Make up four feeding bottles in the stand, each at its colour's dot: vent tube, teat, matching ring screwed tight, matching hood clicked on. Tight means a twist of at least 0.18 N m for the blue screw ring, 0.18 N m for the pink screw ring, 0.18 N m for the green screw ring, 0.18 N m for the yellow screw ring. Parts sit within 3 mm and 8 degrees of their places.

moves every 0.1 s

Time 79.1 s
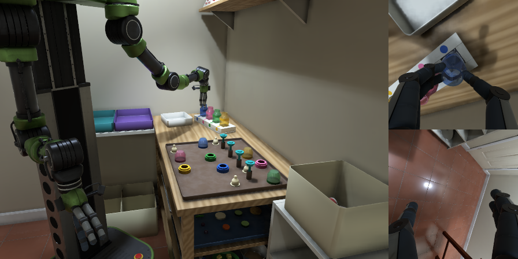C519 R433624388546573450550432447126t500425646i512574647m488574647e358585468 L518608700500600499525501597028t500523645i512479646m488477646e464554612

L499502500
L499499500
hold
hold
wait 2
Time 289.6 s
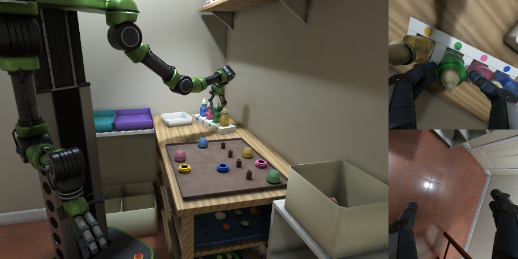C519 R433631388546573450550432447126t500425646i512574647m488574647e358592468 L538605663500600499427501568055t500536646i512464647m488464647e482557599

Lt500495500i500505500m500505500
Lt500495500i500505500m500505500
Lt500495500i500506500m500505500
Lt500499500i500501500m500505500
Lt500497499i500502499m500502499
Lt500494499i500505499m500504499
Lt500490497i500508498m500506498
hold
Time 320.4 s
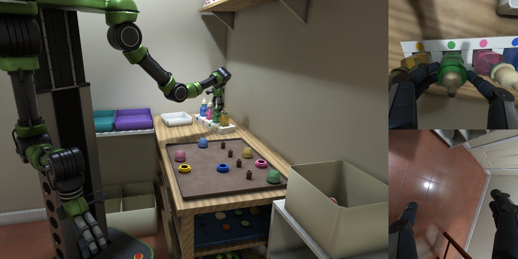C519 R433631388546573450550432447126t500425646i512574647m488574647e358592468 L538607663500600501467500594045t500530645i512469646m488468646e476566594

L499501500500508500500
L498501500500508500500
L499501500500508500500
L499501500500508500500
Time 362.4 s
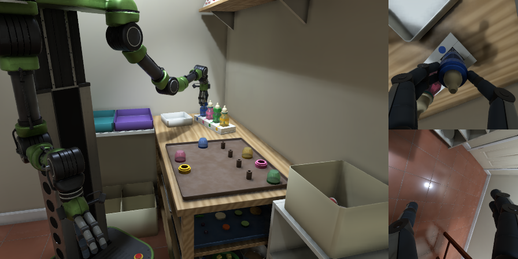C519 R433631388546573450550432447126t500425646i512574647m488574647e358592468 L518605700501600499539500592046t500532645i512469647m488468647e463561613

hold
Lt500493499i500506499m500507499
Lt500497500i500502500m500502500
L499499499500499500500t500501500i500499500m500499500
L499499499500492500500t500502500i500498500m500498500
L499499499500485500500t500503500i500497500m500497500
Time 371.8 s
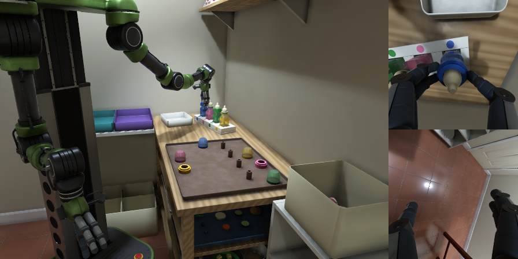C519 R433631388546573450550432447126t500425646i512574647m488574647e358592468 L518605700500600500479500598046t500531645i512468646m488469646e470555614

L499499500500523500500
L499499500500523500500
L499499500500524499500
L499499500500524499500
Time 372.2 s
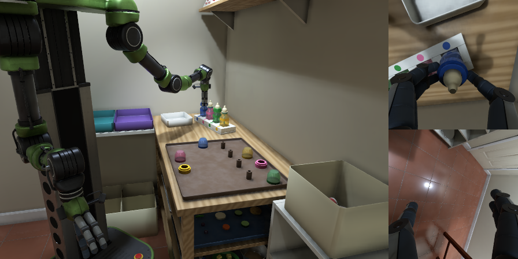C519 R433631388546573450550432447126t500425646i512574647m488574647e358592468 L519606700500600500506500600046t500531645i512468646m488469646e467558613

L499499500500523499500
L499499500500523500500
L499499500500522500500
L498499500500516500500
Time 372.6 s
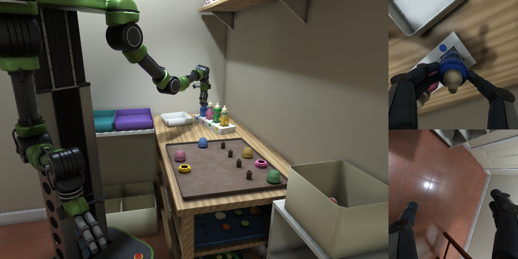C519 R433631388546573450550432447126t500425646i512574647m488574647e358592468 L519606700500600499532501595046t500531645i512468646m488469646e464560613

hold
hold
L499499500
hold
hold
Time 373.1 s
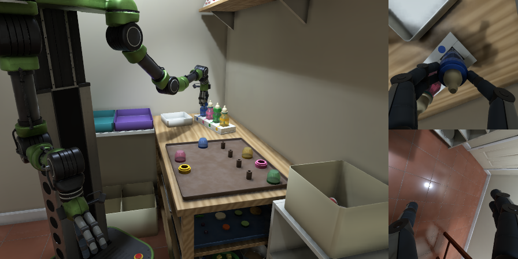C519 R433631388546573450550432447126t500425646i512574647m488574647e358592468 L519606700500600499539501592046t500531645i512468646m488469646e464560613

Lt500495499i500504499m500504499
L499499499500498499500t500501500i500501500m500501500
L498499499500492499500t500502500i500498500m500499500
L498499499500485500500t500503500i500497500m500497500
L498499500500480500500t500503500i500496500m500496500
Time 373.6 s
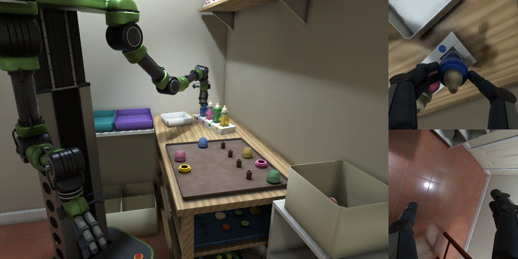C519 R433631388546573450550432447126t500425646i512574647m488574647e358592468 L519606700501600499534501594049t500534645i512467647m488468646e464560613

L499499500500478500500t500508500i500492500m500491500
L499498500500477500500i500494500
L499498499501477500500m500495500
L498498499501477501500i500498500
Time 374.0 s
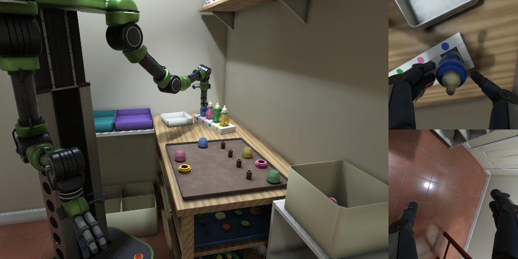C519 R433631388546573450550432447126t500425646i512574647m488574647e358592468 L519606700501600499506501600064t500541645i512460646m488460646e467558613

L498499499501477501500
L498499499500477500500
L498499499500477500500
L499499499500477500500
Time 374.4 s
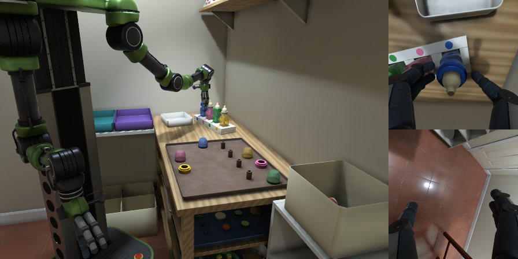C519 R433631388546573450550432447126t500425646i512574647m488574647e358592468 L518606700501600500480500598065t500542645i512459647m488460646e469555614

L499499499500477500500
L499499499500477500500
L498498499500477501500
L498498499500477501500
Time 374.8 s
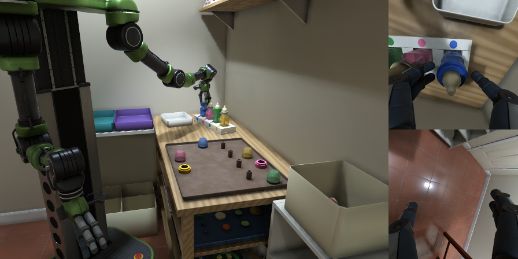C519 R433631388546573450550432447126t500425646i512574647m488574647e358592468 L518606700501600500454500589065t500542645i512459647m488460646e473550616

L498498499500477500500
L499498500500476500500
L499499500500478500500
L498498500500484500500
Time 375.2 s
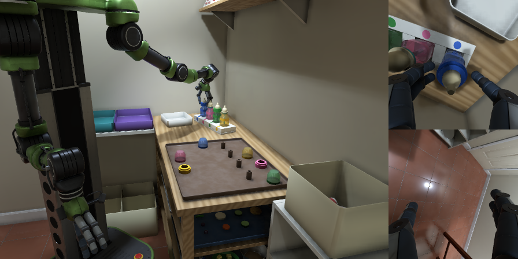C519 R433631388546573450550432447126t500425646i512574647m488574647e358592468 L518606700500600500435500576065t500542645i512459647m488460646e476542619

L498499499
hold
hold
hold
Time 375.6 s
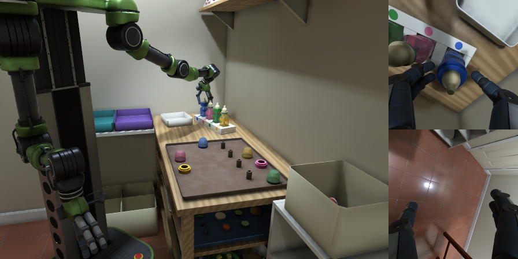C519 R433631388546573450550432447126t500425646i512574647m488574647e358592468 L518606700500600500427500568065t500542645i512459647m488460646e477539621

Lt500496500i500504500m500504500
Lt500495500i500505500m500505500
L498499500500501500500i500505500
L498499500500502500500t500495500i500505500m500505500
L499499499500508500500t500495500i500505500m500505500
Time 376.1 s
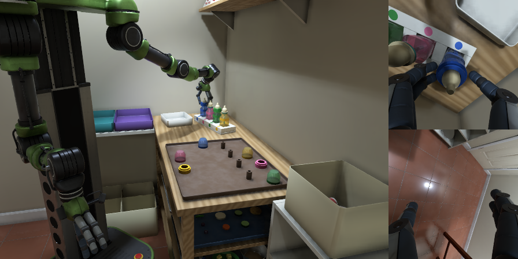C519 R433631388546573450550432447126t500425646i512574647m488574647e358592468 L518606700500600500427500569056t500537645i512464647m488464646e477539621

L499499499500515500500i500505500m500505500
L498499499500520500500t500495500i500505500m500505500
L498499499500522500500t500495500i500505500m500505500
L498499500500523500500t500499500i500501500m500501500
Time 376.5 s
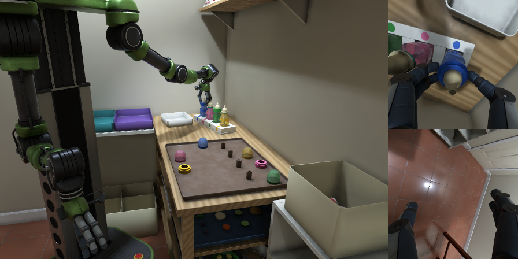C519 R433631388546573450550432446126t500425646i512574647m488574647e358592468 L518606700500600500442500582048t500533645i512468647m488468647e475546618

L498499500500523500500t500495499i500504499m500504499
L498499500500523500500t500492498i500507498m500506499
L498499500500523499500t500490498i500508498m500507499
L499499500500523499500t500490498i500509499m500508499
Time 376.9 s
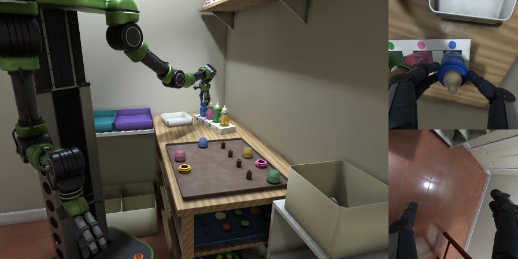C519 R433631388546573450550432447126t500425646i512574647m488574647e358592468 L518606700500600499463500593046t500532645i512468646m488468646e471552615

L499498500501523499500
L499498500501524500500
L499499500501524500500
L499499500500523500500
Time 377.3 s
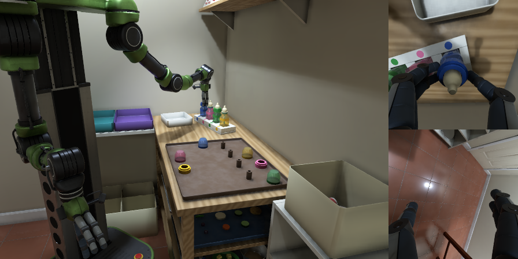C519 R433631388546573450550432447126t500425646i512574647m488574647e358592468 L518606700500600500493500600046t500532645i512468647m488469647e468557613

L499499500500523499500
L498499500500523499500
L498498500500523499500
L499499500500523500500
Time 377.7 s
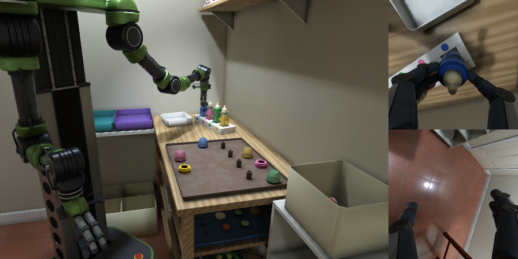C519 R433631388546573450550432447126t500425646i512574647m488574647e358592468 L518606700500600499519501598046t500532645i512468647m488469647e465560613

L499499500501522500500
L499499500501516500500
hold
L499499500500503499500
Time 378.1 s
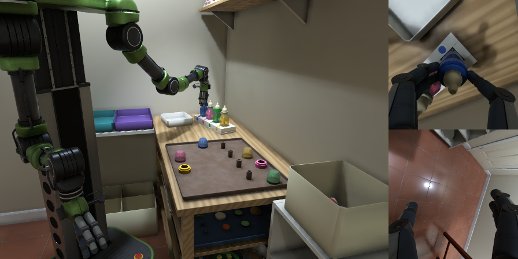C519 R433631388546573450550432447126t500425646i512574647m488574647e358592468 L519606700499600500538500592046t500532645i512468647m488469647e464561613

hold
hold
hold
Lt500495499i500504499m500504499
L499499500500498500500t500499500i500501500m500501500
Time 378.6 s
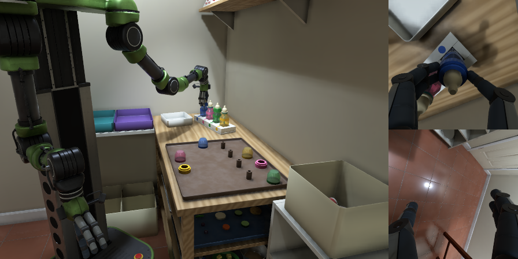C519 R433631388546573450550432447126t500425646i512574647m488574647e358592468 L519606700500600500539500592046t500532645i512468647m488468647e464561613

L499499500500492500500t500502500i500498500m500498500
L499499499500485500500t500503500i500497500m500497500
L499499499500480500500t500504500i500496500m500496500
L498499499500478500500t500508500i500492500m500492500
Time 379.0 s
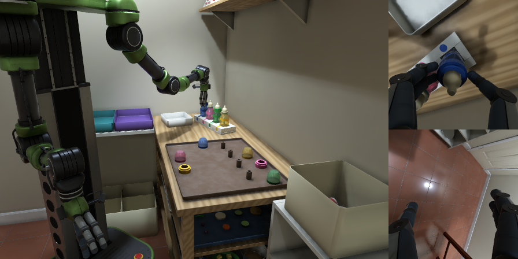C519 R433631388546573450550432447126t500425646i512574647m488574647e358592468 L519606700500600499523501597053t500535645i512465647m488465647e465560613

L498499500500477500500
L498499500501477500500
L498499499501477500500
L499498499501477500500
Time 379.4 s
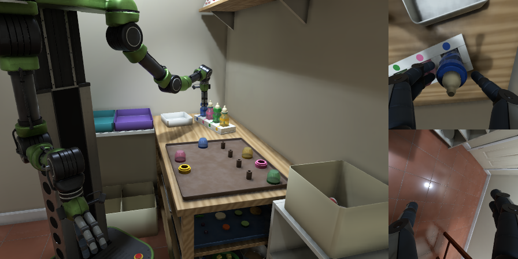C519 R433631388546573450550432447126t500425646i512574647m488574647e358592468 L518606700501600500496500600065t500541645i512459647m488459647e467558613

L499498499500476500500
L499498500500476501500
L498499500500477501500
L498499499500477500500
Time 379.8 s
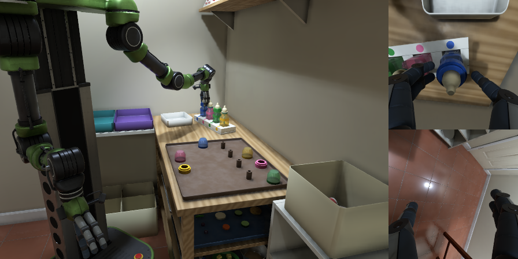C519 R433631388546573450550432447126t500425646i512574647m488574647e358592468 L518606700500600500469500595065t500541645i512459647m488459647e470554614

L498499499500477500500
L499498499500477500500
L499498500500477500500
L498499500500477500500
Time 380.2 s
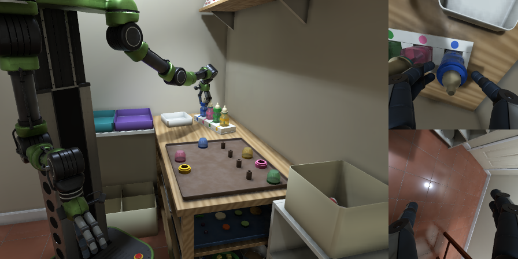C519 R433631388546573450550432447126t500425646i512574647m488574647e358592468 L518606700500600500445500584065t500541645i512459647m488459647e474548617

L498498500500477500500
L498498500500478500500
L498498499500484500500
hold
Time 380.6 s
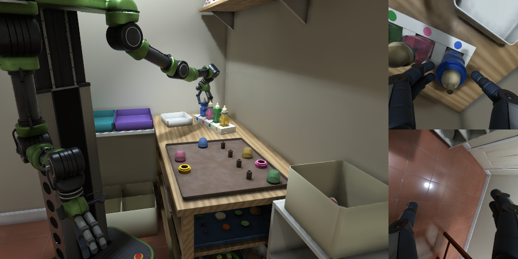C519 R433631388546573450550432447126t500425646i512574647m488574647e358592468 L518606700500600500428500569065t500541645i512459647m488459647e477540620

hold
hold
hold
L499499500t500496501i500504500m500504500
L499499500500501500500t500495501i500505500m500505500
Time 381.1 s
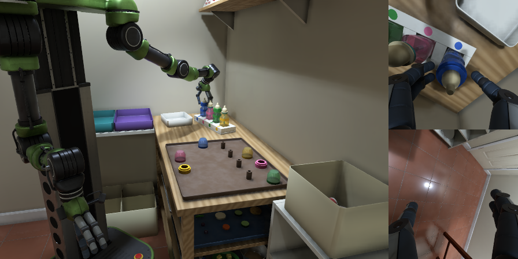C519 R433631388546573450550432447126t500425646i512574647m488574647e358592468 L518606700500600500427500568064t500541645i512459647m488460647e477539621

Lt500495500m500505500
L499499499500502500500t500495500i500505500m500505500
L498499500500508500500t500495500i500505500m500505500
L498499500500515500500t500495500i500505500m500505500
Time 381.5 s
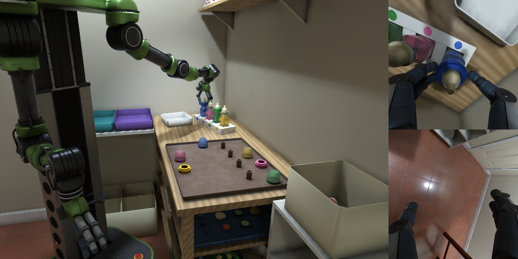C519 R433631388546573450550432447126t500425646i512574647m488574647e358592468 L518606700500600500428500569054t500535646i512464647m488465647e477539620

L498499500500520500500t500495500i500505500m500505500
L498499499500522500500t500494500i500501500m500505500
L498499499500523500500t500498499i500502499m500501499
L498500500500523500500t500495498i500505498m500504499
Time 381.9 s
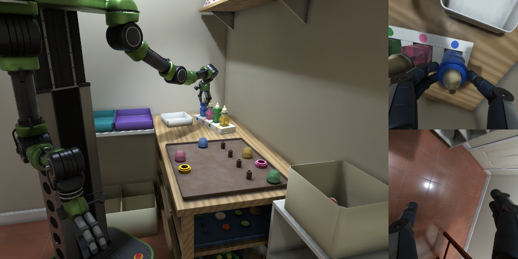C519 R433631388546573450550432447126t500425646i512574647m488574647e358592468 L518606700500600500448500585048t500532646i512466647m488468647e474548617

L499500500500523500500t500491497i500509498m500507498
L499499500500523500500t500490498i500509499m500508499
L499499500500523499500i500509499
L499499500500523499500
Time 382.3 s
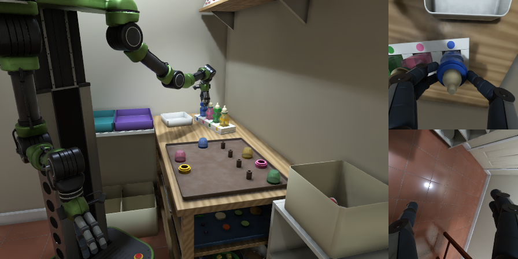C519 R433631388546573450550432447126t500425646i512574647m488574647e358592468 L518606700500600499472500596046t500531645i512467647m488468646e471553615

L499499499500523499500
L499499499501523500500
L499499500501523500500
L499499500500524499500
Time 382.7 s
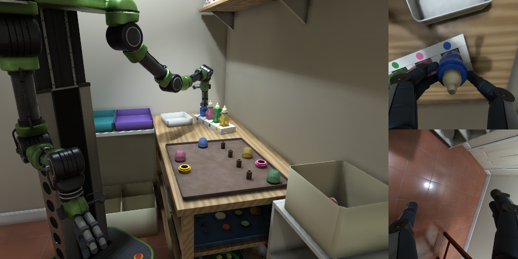C519 R433631388546573450550432447126t500425646i512574647m488574647e358592468 L519606700500600500499500600046t500531645i512467647m488469646e468557613

L499499500500524499500
L499499500500523499500
L499499500500523500500
L498499500500522500500
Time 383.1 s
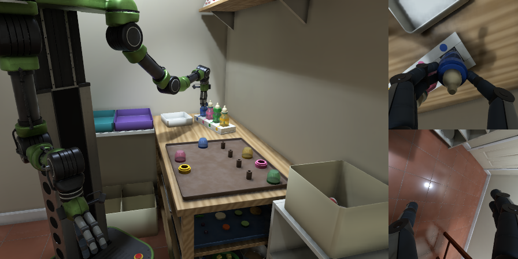C519 R433631388546573450550432447126t500425646i512574647m488574647e358592468 L519606700500600500526500597046t500531645i512467647m488469647e465560613

L498499500500516500500
hold
hold
hold
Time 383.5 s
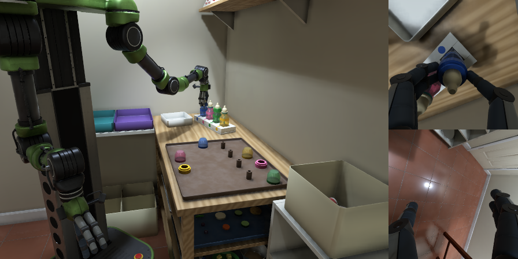C519 R433631388546573450550432447126t500425646i512574647m488574647e358592468 L519606700500600500539500592046t500531645i512467647m488469646e464560613

hold
Lt500493499i500507499m500506499
L499499499500498499500t500498500i500502500m500502500
L499499499500492499500t500501500i500499500m500499500
L499499499500485500500t500502500i500498500m500498500
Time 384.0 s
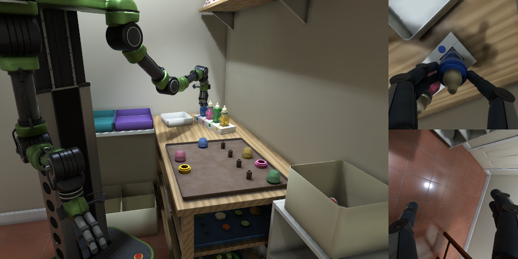C519 R433631388546573450550432447126t500425646i512574647m488574647e358592468 L519606700500600499534500594048t500532645i512466647m488468647e464560613

L499499499500480500500t500503500i500496500m500496500
L499499500500478500500t500504500i500495500m500496500
L498498500500477500500t500509500i500493500m500492500
L498498499500477500500i500496500m500494500
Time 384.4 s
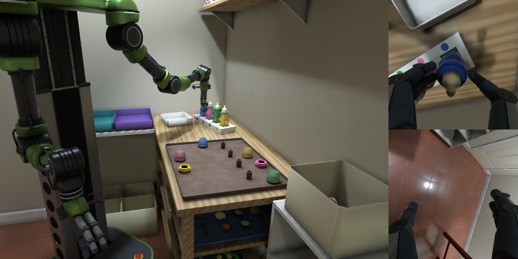C519 R433631388546573450550432447126t500425646i512574647m488574647e358592468 L518606700501600499510501600060t500538645i512460647m488462647e466559613

L499498499500477500500
L499498499501477500500
L499498499500477501500
L498498499500477501500
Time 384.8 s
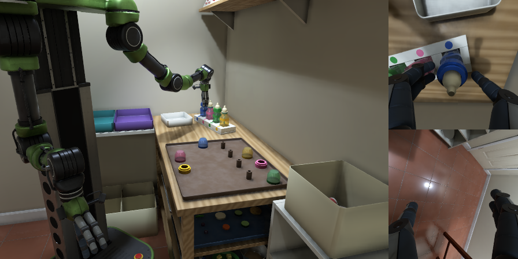C519 R433631388546573450550432447126t500425646i512574647m488574647e358592468 L518606700500600500483501599065t500542645i512460647m488460647e469556614

L498498499500476500500
L498499499500476500500
L498498499500477500500
L499498500500477501500
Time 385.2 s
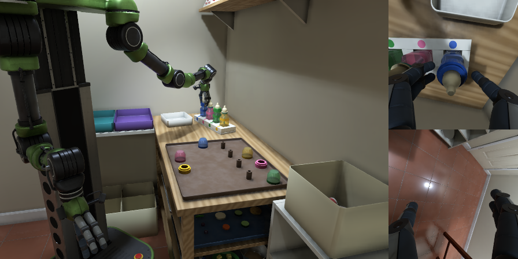C519 R433631388546573450550432447126t500425646i512574647m488574647e358592468 L518606700501600500457501590065t500542645i512460647m488460647e472552615

L499498499500477501500
L499499500500477500500
L499499500500477500500
L498499500500478500500
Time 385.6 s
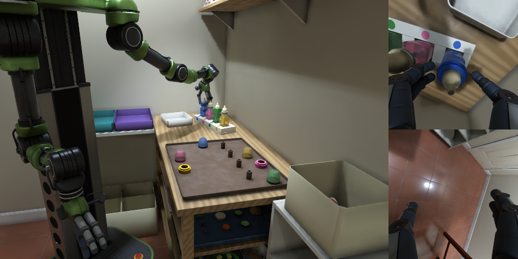C519 R433631388546573450550432447126t500425646i512574647m488574647e358592468 L518606700500600500435501576065t500542645i512460647m488460647e475544619

L498498499500484500500
hold
hold
hold
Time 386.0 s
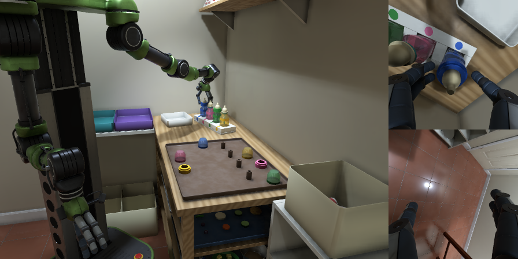C519 R433631388546573450550432447126t500425646i512574647m488574647e358592468 L518606700500600500427500568065t500542645i512460647m488460647e477539621

hold
Lt500496500i500504500m500504500
L498499499500501500500t500495500i500505500m500505500
Lt500495500m500505500
L498499499500502500500t500495500i500505500m500505500
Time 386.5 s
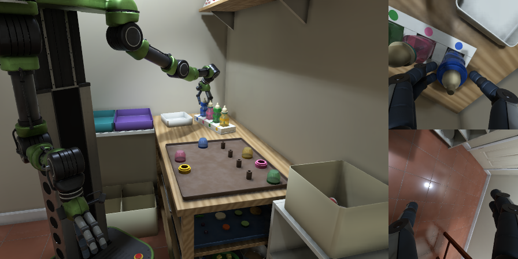C519 R433631388546573450550432447126t500425646i512574647m488574647e358592468 L518606700500600500427500569057t500537645i512464647m488464647e477539621

L498499500500508500500t500495500i500505500m500505500
L498499500500515500500t500495500i500505500m500505500
L498500500500520500500t500495500i500505500m500505500
L498499500500522500500t500495500i500501500m500505500
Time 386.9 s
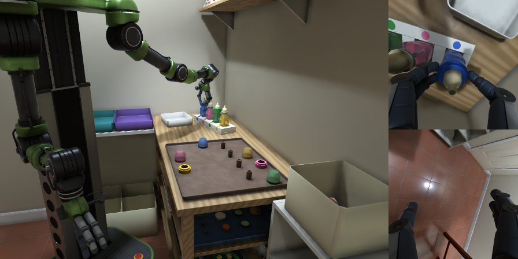C519 R433631388546573450550432447126t500425646i512574647m488574647e358592468 L518606700500600499440501580048t500533645i512467647m488468647e475544619

L498499500500523500500t500498500i500502500m500501500
L499499500501523500500t500495499i500505499m500504499
L499499500501523499500t500492498i500509498m500507498
L499499500500523499500t500490498m500508498
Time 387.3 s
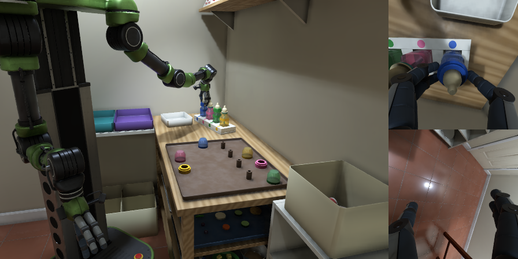C519 R433631388546573450550432447126t500425646i512574647m488574647e358592468 L518606700500600500463500593046t500532645i512468647m488469646e472551616

L499499500500523500500i500510498m500509498
L499499501500524500500t500490498
L499499500500524500500
L499499500500523499500m500508499
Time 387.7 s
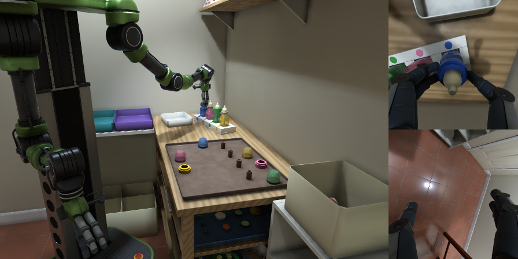C519 R433631388546573450550432447126t500425646i512574647m488574647e358592468 L519606700500600499489501599046t500532645i512468647m488469646e469555614

L499499500500523499500
L499499500500523499500
L499499500501523499500
L499500500501523500500
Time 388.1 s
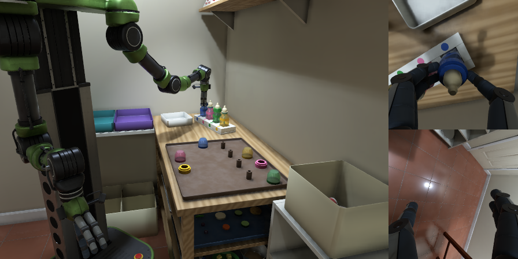C519 R433631388546573450550432447126t500425646i512574647m488574647e358592468 L519606700500600499516500599046t500532645i512468647m488469647e466559613

L498499500500523500500
L498499500500522500500
L498499500500516499500
hold
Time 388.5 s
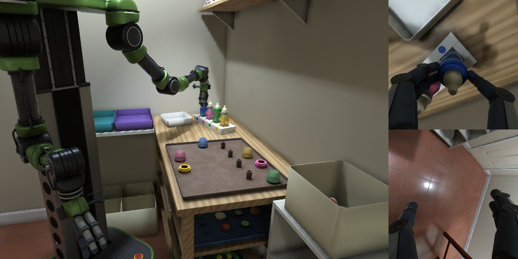C519 R433631388546573450550432447126t500425646i512574647m488574647e358592468 L519606700500600500538500593046t500532645i512468647m488469647e464560613

hold
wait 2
Lt500493498i500507499m500506499
L499499499500498500500t500497500i500502500m500502500
L499499499500492500500t500501500i500499500m500499500
